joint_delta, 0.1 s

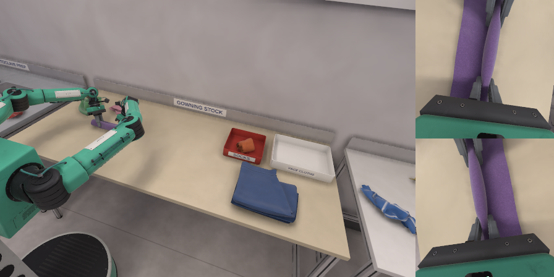R joints 92 13 -106 51 -50 81 -53, 713 -43 25, -29 37 -88, 95 -3 -32, 15. L joints 93 17 -108 51 -50 84 -60, 717 100 26, -31 -35 -88, -95 3 32, 16. Torso joints 530. Base. Camera -236 -860 901, 76 18 -62, 29 -96 7

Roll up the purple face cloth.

R495493502486510526498499 L495492502482510527496499 B500500500
